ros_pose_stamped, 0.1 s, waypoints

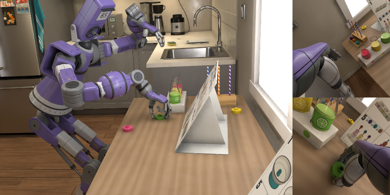R 569 -198 15, 1 0 -100, 97 26 1, 42, tips 15 16 125, 24 73 126, 7 72 126, -10 40 66. L 434 210 296, 0 0 -100, -100 0 0, 96, tips 15 12 123, 21 -106 124, 4 -106 125, -13 -107 122. Base. Camera 953 -1632 548, -29 92 -28, 96 28 -6
right_pose: {position: {x: 0.5691, y: -0.1980, z: 0.0153}, orientation: {x: 0.608, y: 0.794, z: 0.002, w: 0.004}}
right_gripper: {position: 0.0415}
right_thumb: {thumb_x: 0.0148, thumb_y: 0.0157, thumb_z: 0.1248}
right_index: {index_x: 0.0237, index_y: 0.0727, index_z: 0.1258}
right_middle: {middle_x: 0.0065, middle_y: 0.0717, middle_z: 0.1261}
right_ring: {ring_x: -0.0100, ring_y: 0.0401, ring_z: 0.0658}
left_pose: {position: {x: 0.4337, y: 0.2097, z: 0.2959}, orientation: {x: -0.707, y: 0.707, z: 0.000, w: 0.001}}
left_gripper: {position: 0.0960}
left_thumb: {thumb_x: 0.0150, thumb_y: 0.0120, thumb_z: 0.1231}
left_index: {index_x: 0.0211, index_y: -0.1057, index_z: 0.1242}
left_middle: {middle_x: 0.0040, middle_y: -0.1062, middle_z: 0.1253}
left_ring: {ring_x: -0.0125, ring_y: -0.1069, ring_z: 0.1215}
base: {forward: 0.0000, left: 0.0000, turn_left: 0.000}

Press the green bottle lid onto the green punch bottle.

right_pose: {position: {x: 0.5690, y: -0.1980, z: 0.0150}, orientation: {x: 0.607, y: 0.795, z: 0.002, w: 0.003}}
right_gripper: {position: 0.0271}
right_thumb: {thumb_x: 0.0148, thumb_y: 0.0174, thumb_z: 0.1246}
right_index: {index_x: 0.0236, index_y: 0.0696, index_z: 0.1256}
right_middle: {middle_x: 0.0065, middle_y: 0.0704, middle_z: 0.1252}
right_ring: {ring_x: -0.0099, ring_y: 0.0401, ring_z: 0.0659}
left_pose: {position: {x: 0.4337, y: 0.2097, z: 0.2958}, orientation: {x: -0.707, y: 0.707, z: 0.000, w: 0.001}}
